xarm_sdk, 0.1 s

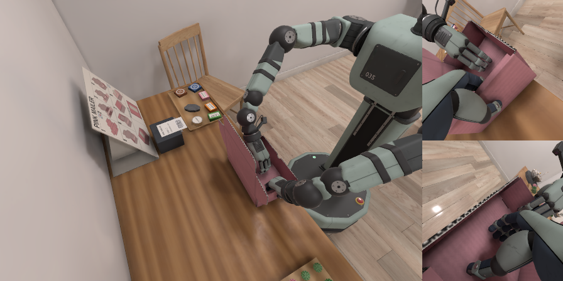R 560 -42 814, 1 0 -100, -1 100 0, 56, tips 14 2 105, 18 72 105, 3 69 105, -10 74 103. L 590 107 834, 1 6 -100, 6 100 6, 4, tips 12 -40 101, 17 -56 103, 3 -57 103, -10 -59 101. Base. Camera 907 317 1528, -25 -60 -76, -89 45 -6
right.set_servo_cartesian([560.1, -42.3, 814.4, 179.8, 0.5, -179.3])
right.set_gripper_position(586)
right.move_thumb(13.6, 2.4, 104.9)
right.move_index(17.7, 72.2, 105.1)
right.move_middle(3.4, 69.0, 104.8)
right.move_ring(-10.5, 73.9, 102.5)
left.set_servo_cartesian([590.4, 107.3, 834.2, 176.5, 0.2, 176.4])
left.set_gripper_position(45)
left.move_thumb(12.5, -40.0, 100.6)
left.move_index(16.5, -56.2, 103.4)
left.move_middle(3.4, -57.5, 102.8)
left.move_ring(-10.4, -59.2, 101.2)
base.move(0.0, 0.0, 0.0)

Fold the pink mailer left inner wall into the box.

right.set_servo_cartesian([557.6, -44.4, 803.9, 180.2, -0.1, -179.5])
right.set_gripper_position(581)
right.move_thumb(14.0, 5.1, 105.0)
right.move_index(17.3, 73.0, 105.2)
right.move_middle(2.4, 73.5, 105.9)
right.move_ring(-10.4, 74.1, 102.5)
left.set_servo_cartesian([591.6, 102.5, 837.2, 177.1, 0.2, 175.8])
left.set_gripper_position(0)
left.move_thumb(17.8, -66.7, 83.1)
left.move_index(17.1, -40.7, 98.4)
left.move_middle(3.4, -51.8, 101.8)
left.move_ring(-10.4, -55.2, 101.2)
base.move(0.0, -0.1, 0.0)
